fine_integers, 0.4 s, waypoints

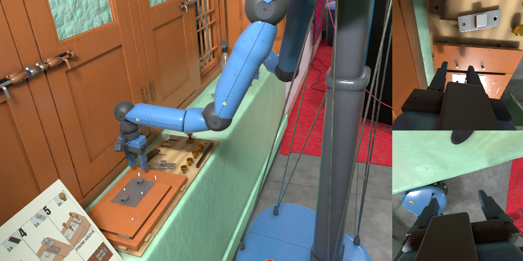R 379 -481 133, 0 0 -100, 0 -100 0, 94. L 535 324 81, -1 -5 -100, -100 3 1, 46. Base. Camera -230 1166 791, 45 -76 -47, -88 -47 -9
37918,-48123,13309,31412,-42,11,9400,53477,32367,8133,21642,-22221,469,4601,0,0,0

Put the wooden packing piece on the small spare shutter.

37911,-48115,13323,31418,-41,16,9400,58973,17484,5801,20132,-23057,1049,4601,1,-14,-4
